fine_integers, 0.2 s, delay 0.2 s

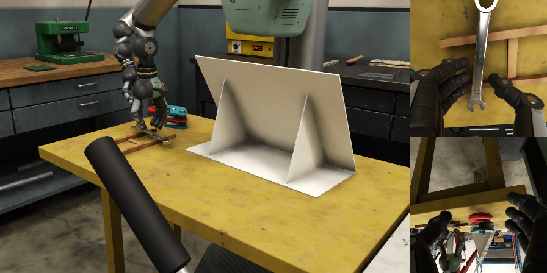R 378 -299 905, -11 67 -73, -99 -16 1, 79, tips 0 -49 145, 23 47 147, 0 48 146, -23 48 146. L 469 18 907, -2 -1 -100, 99 16 -2, 26, tips 0 23 144, 23 -21 146, 0 -21 146, -23 -21 146. Base. Camera 864 1139 1263, -44 -84 -32, -89 46 0
37765,-29903,90459,-19387,16582,7694,7920,0,-4924,14472,2303,4746,14657,0,4766,14642,-2303,4761,14650,46864,1848,90740,-20321,-23803,290,2579,0,2284,14429,2303,-2089,14621,0,-2064,14636,-2303,-2080,14633,0,0,0

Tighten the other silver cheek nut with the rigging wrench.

37765,-29902,90459,-19388,16583,7693,7986,0,-4937,14467,2303,4758,14653,0,4778,14638,-2303,4773,14646,46776,1908,90506,-20321,-23802,295,2817,0,2389,14484,2303,-2246,14650,0,-2222,14665,-2303,-2238,14661,4,0,0
